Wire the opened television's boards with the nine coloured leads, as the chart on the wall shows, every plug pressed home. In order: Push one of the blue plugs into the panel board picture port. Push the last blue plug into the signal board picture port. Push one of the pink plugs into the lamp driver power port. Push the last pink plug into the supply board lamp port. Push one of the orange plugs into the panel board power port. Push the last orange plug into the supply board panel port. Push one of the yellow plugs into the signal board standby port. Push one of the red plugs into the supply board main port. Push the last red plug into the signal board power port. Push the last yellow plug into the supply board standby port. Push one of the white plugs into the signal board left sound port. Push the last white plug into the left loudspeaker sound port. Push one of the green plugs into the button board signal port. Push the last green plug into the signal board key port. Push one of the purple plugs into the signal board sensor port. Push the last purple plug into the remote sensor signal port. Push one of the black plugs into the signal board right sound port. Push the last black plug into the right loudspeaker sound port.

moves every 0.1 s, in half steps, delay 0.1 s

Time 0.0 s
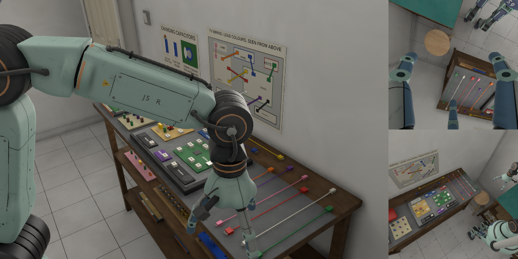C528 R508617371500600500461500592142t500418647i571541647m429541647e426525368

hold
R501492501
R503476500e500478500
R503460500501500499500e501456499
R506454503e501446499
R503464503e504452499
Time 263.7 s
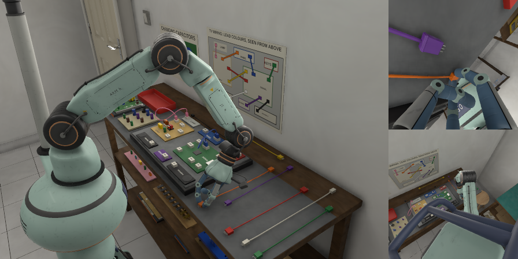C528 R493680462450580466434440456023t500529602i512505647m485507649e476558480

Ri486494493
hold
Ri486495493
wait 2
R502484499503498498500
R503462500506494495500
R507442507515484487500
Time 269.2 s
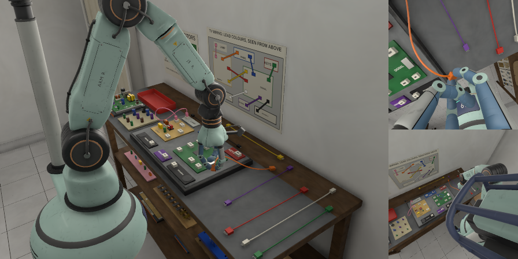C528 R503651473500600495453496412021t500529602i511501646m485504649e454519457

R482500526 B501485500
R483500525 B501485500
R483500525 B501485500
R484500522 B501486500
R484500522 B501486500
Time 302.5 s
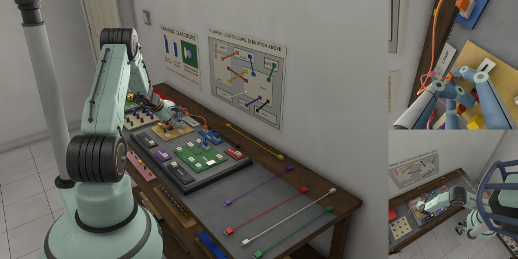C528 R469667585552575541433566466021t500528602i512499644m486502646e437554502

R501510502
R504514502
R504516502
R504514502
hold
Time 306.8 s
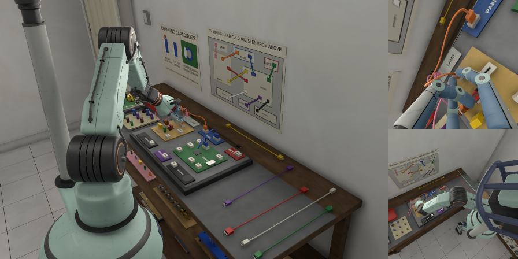C528 R470661585557574535437567461019t500528602i513506648m491504647e436553501

Rt500500497
Rt500499498i500502499m496504500
Rt500499498i504505500
Rm496504500
Ri505504499m495504499
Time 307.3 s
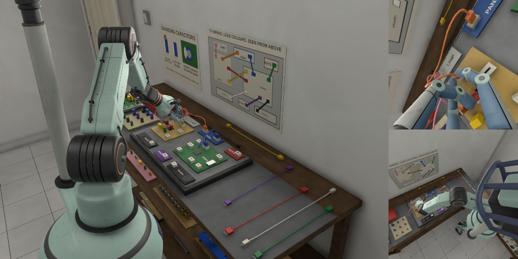C528 R470661585557574535437567461020t500527600i513507647m488505647e436553501

Ri505503499m494503500
Rt500501501i506502500
Ri503500501m497501501
Rt500501502i500499500
Rm500501500
Ri498500499
Rt500500501
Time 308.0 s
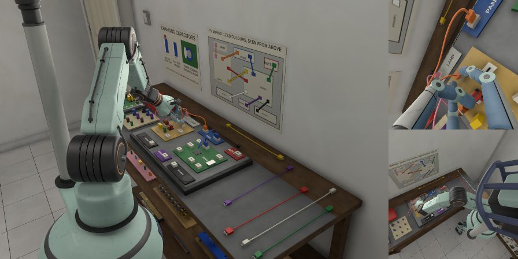C528 R470662585557574535437567461032t500528601i520510647m481510647e436553501

hold
hold
R503494500
R506488501
R506490501
hold
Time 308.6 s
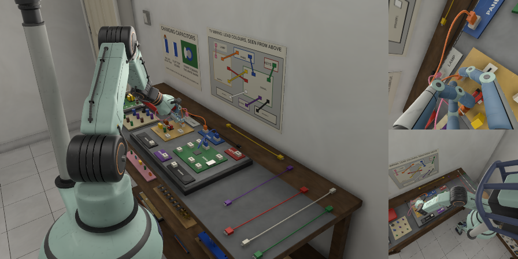C528 R471660585557574535437567461031t500528602i518510647m482510647e436553501

hold
hold
Ri495497501m505497501
Ri494496500m507496499
Ri493496499m507496499
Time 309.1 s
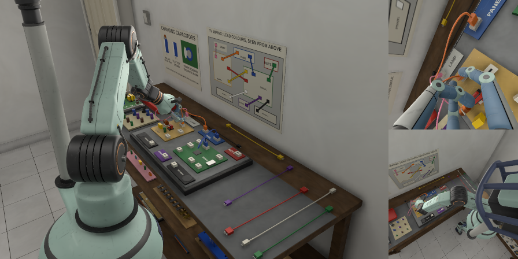C528 R471660585557574535437567461028t500528603i517509647m483509648e436553500

Ri491495497m509495497
Ri491495497m509495497
Ri492495497m509495497
Ri494496497
Ri494497497
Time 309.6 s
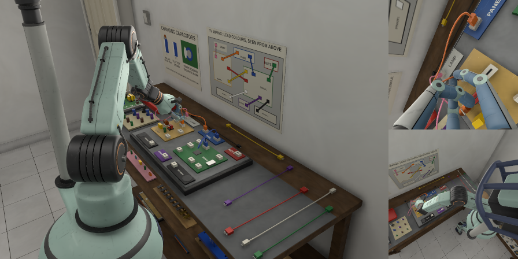C528 R471660585557574535437567461015t500528603i508504646m492504645e436553500

Rt500500499m505498497
hold
Rt500500501
Rt500500501
R499500498t500499497
R497506500t500499498
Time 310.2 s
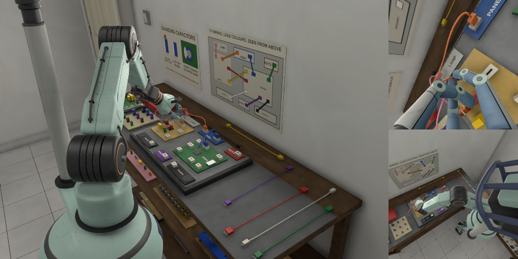C528 R471660585557574535437567461014t500528603i508503646m493503645e436553500

R497514502t500499498
R495516504t500500498
R495516504t500500499
R496518501
R497522500t500500501
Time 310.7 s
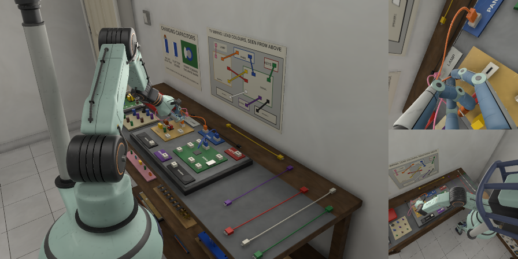C528 R470662585557574536437567461013t500528599i508499644m493498644e436554502

R498526497t500500501
R498528497t500501502i493506500m506505500
R498530497i494507501m508506499
R498528497t500500498m509505499
Rt500499498i498509503m511504498
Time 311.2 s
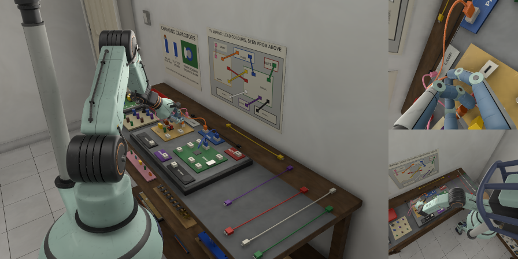C528 R469665585557574536437568461017t500528601i505492641m491494643e435556503

R505518496i501511505m511504498
R506496498t500499499i504513506m511504498
R509476499i507514507m511504498
R508478497t500500501i497509501m506507499
Ri495505499m507507497
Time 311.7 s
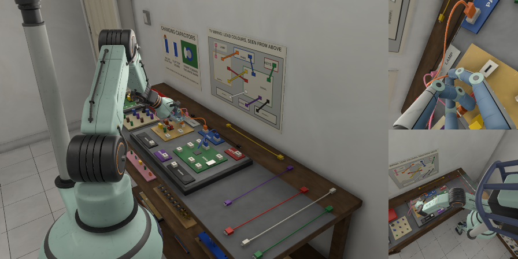C528 R470663586557574536437567461013t500527598i507496644m492498645e436555502

Rt500501502m505504497
Rm506500496
Ri502504502m499503500
Rt500500498i505505500m496504499
Rt500499498m496504500
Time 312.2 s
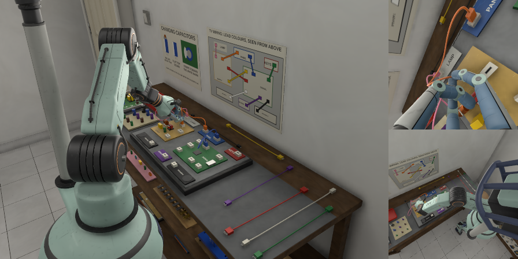C528 R470662585557574535437567461013t500528601i506501644m491503646e436554501

Ri505505500m495504500
Ri507505502m494505501
Ri507505502m495506500
Rt500500501i506504502m494507501
Rm492508503
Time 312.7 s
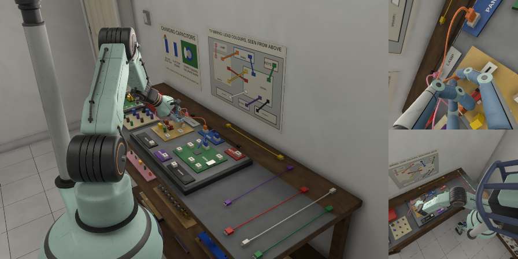C528 R470662585557574535437567461022t500527599i513508645m487507645e436554501

Rt500501502m490508504
Rt500501502i501500500m497501502
Rt500501502m501497500
Rt500501502
Rt500500501m503497499
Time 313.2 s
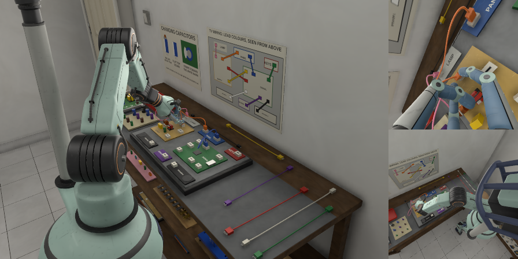C528 R470662585557574535437567461034t500528601i518510647m479514647e436554501

hold
R494486495
R482466486500496500500
R480450472498486497500
R488442459496472491500
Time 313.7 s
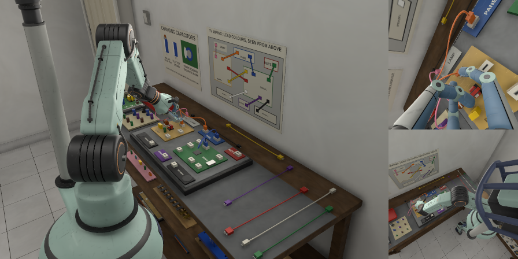C528 R468657583556574537438567459031t500528602i518510647m482511647e435551499

R500446453492458486500
R511452450490448483500
R520458449489444481500
R527464448486442481500
R532468449483442480500
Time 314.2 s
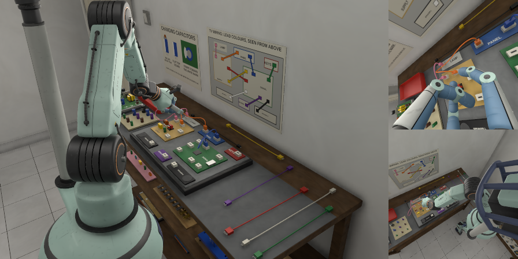C528 R469643570546570555474569433031t500528602i518510647m482511647e439533483

R538470450480442480500
R549474455476446478500
R562480463475446476500
R569486472475448476500
R576488482472450476500
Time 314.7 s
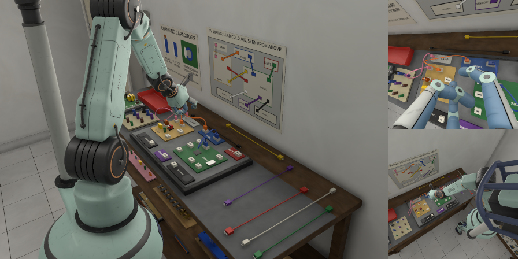C528 R482636558530574560529553420031t500528602i518510647m482511647e448523468

R569492492478456479500
R553496498484466485500
R544500503488470487500
R541500505491470487500
R551502512491460484500
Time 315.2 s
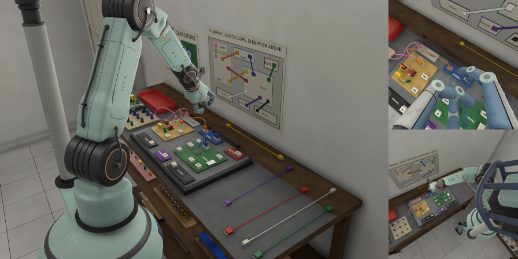C528 R498635557522580556564531430031t500528602i518510647m482511647e456524465

R561502520488450479500
R562508524484444475500
R556512526481444474500
R550516528481446474500
R543520528479448471500
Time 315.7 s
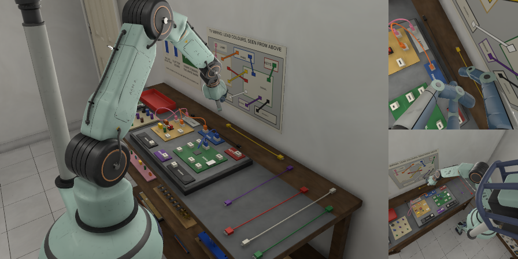C528 R513637562512585552594507467031t500528602i518510647m482511647e466532471

R537524530477450468500
R531526532474454467500
R527528534473456466500
R525530534471458464500
R522538534469458463500
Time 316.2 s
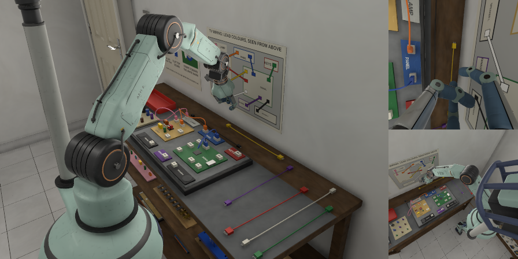C528 R523645571518591537595475516031t500528602i518510647m482511647e471544482

R519544536469462463500
R519558536473472470500
R519570533483482480500
R517566527492490489500
R515554517
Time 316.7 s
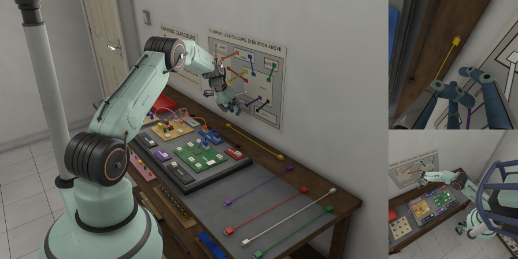C528 R529660579534592522578460548031t500528602i518510647m482511647e472562495

R507532507
hold
hold
R500500500
R500504503498502501500
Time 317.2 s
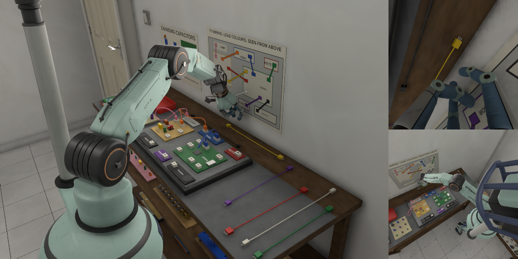C528 R530665581535591522577459549031t500528602i518510647m482511647e473569498

R501520509496502505500
R505540516494500512500
R505554514492500513500
R503554508494500509500
R500544503496500505500
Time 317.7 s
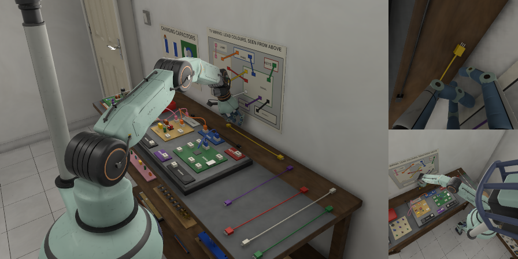C528 R531673583528594517580467550031t500528602i518510647m482511647e475581501

R500530500
R493516497
R487506492
R479504488m500499500
R475504486i500498500m499498500
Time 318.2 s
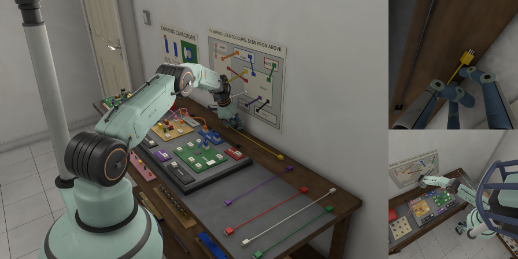C528 R529680582526595516581469550032t500528602i518512646m482512646e475586502

R473502487i501496500m499496500
R475502486i501494500m499495500
R475502483i502493501m499494500
R477500482m499494500
R485484489501498502500
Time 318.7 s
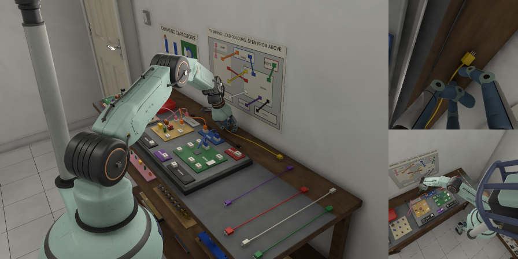C528 R523680579527595516581469550030t500528602i519510647m481508647e473577501

R495466496503496500500i499502499m501504500
R503462500502484503500
R503470500502470506500
R503478500503462508500
R503478500506458508500
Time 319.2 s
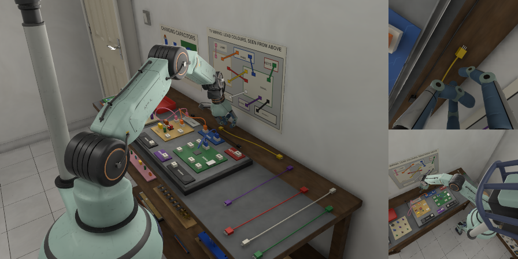C528 R521672578521595522573470562030t500528602i518511646m482510647e473569498

R503480500507454507500
R503482500508454504500
R501482502511454502500
R501484504514456499500
R499484506515456497500
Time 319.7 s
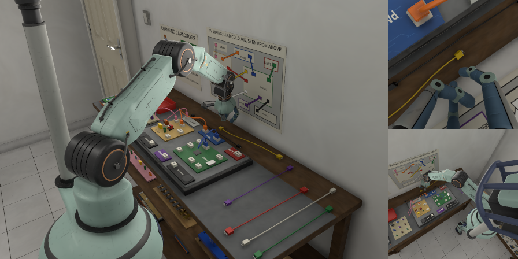C528 R521667579505593536542466584031t500528602i518511646m482511647e478565493

R499484508516456495500
R495488511519458492500
R495494514520458490500
R497502512519462489500
R495512511516466488500
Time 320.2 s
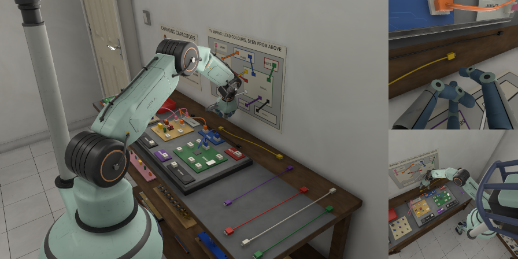C528 R520664582494586550504450586031t500528602i518511646m482511647e481564490

R496518508513474491500
R498520504510484493500
R500514500505492496500
R500506500
hold
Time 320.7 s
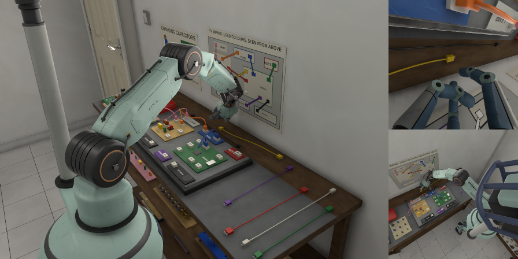C528 R519667584491582556486443581031t500528602i518511646m482511647e483567490

hold
R495512504501488502500
R492522506504476502500
R495526506504468502500
R498522504506464501500
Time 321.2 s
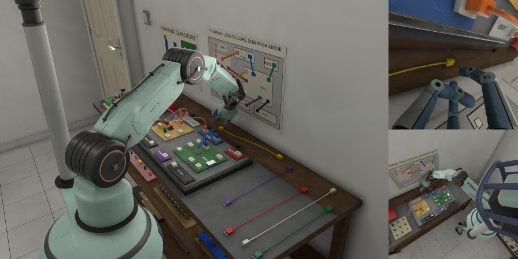C528 R518671585483581556477441578031t500528602i518511646m482511647e485571491

R498522501507462503500
R500522503505462504500
R502528503504472502500
R501532502504480502500
R501528502
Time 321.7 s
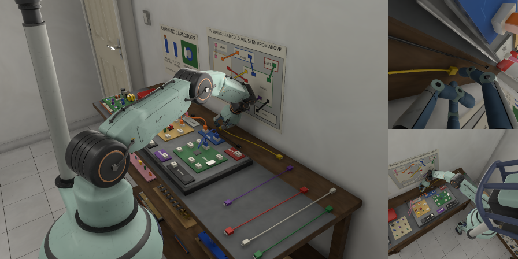C528 R518677585465578551456438564031t500528602i518511646m482511647e490589493

R500522500
R500510500500500500500
R500504500
Rm499499500
Ri500499500
Ri494495501m506495501
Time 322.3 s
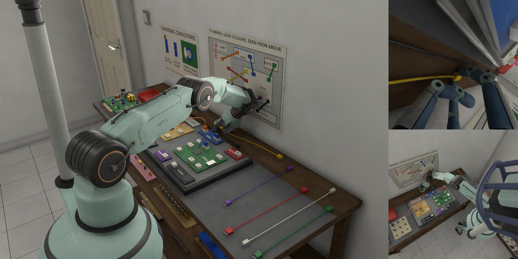C528 R518681585463578551454437563031t500528602i518511646m482511646e491595493

Rm507494500
hold
Ri496496499m504496499
Ri498497499m501497499
Rm500498500
Ri499497499m499498500
hold
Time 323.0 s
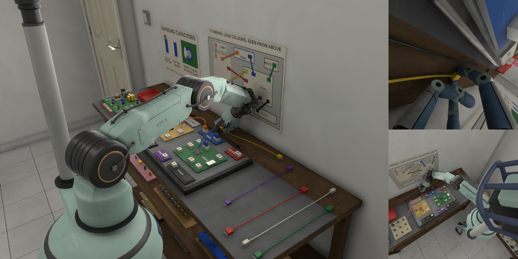C528 R518680585462578551454437563027t500528602i516509649m485509648e491595493

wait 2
R500502500
R500500500
hold
R501500502m500498500
Rm502497499
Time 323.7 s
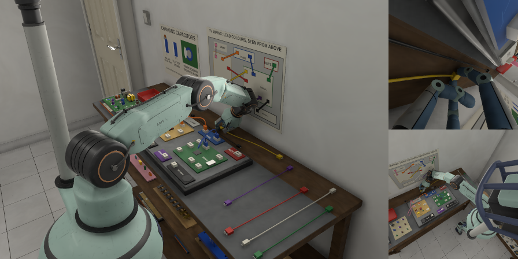C528 R517680585463578551454437563027t500528602i516509648m485508648e491594493

Ri499499499m504497499
Ri492497498m508496498
Ri485493493m514493492
Ri486494493m513493492
hold
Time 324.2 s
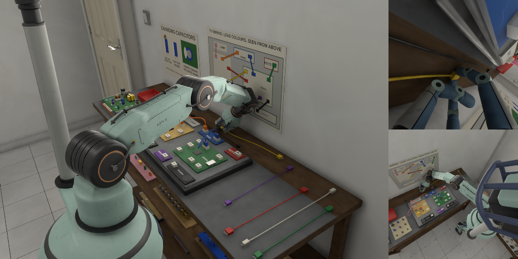C528 R518680585463578551454437563024t500528602i515507648m487507648e491595493

Ri488496494m511496494
hold
Ri488497495
hold
Rt500500499
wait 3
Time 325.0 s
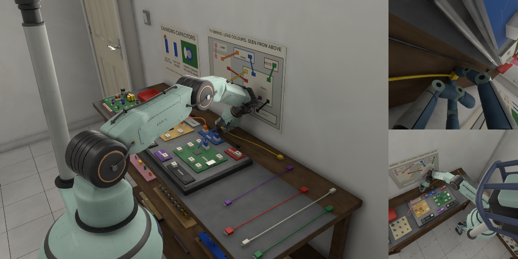C528 R518680585463578551454437563022t500528602i514505647m487505646e491595493

R494480499
R490456500499498496500
R488436497490492483500
R486432491478486469500
R487432485469484458500
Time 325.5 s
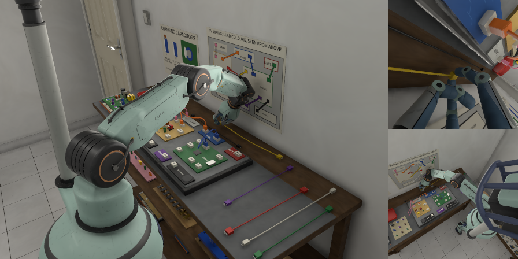C528 R516670584468583545447445564022t500528601i514504647m487503646e488585493

R487436482466484450500
R488444477468484446500
R488448474467482445500
R486456471469482443500
R485462469471480442500
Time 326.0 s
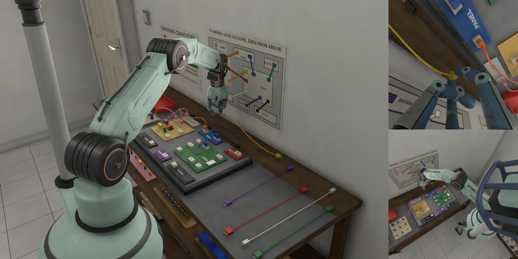C528 R513655577507598516422495562022t500528601i514504647m487503646e473564495

R481466467473476443500
R479472464475474444500
R476478460476470446500
R475482459478464449500
R471490457480460452500
